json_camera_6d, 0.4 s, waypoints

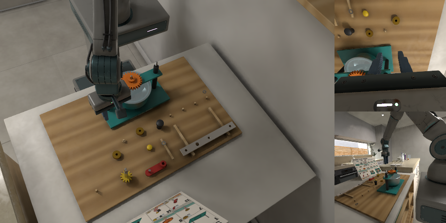R -172 5 844, -11 48 87, -84 42 -34, 35. Base. Camera 954, 11 -49 -87
{"arm": {"position": [-0.172, 0.005, 0.844], "rotation": [0.533, 0.767, -0.358, -0.839, 0.425, -0.340], "gripper": 0.035}, "base": [0.000, 0.000, 0.000]}

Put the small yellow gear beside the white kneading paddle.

{"arm": {"position": [-0.130, 0.134, 0.806], "rotation": [0.527, 0.768, -0.365, -0.843, 0.418, -0.339], "gripper": 0.031}, "base": [0.000, 0.000, 0.000]}
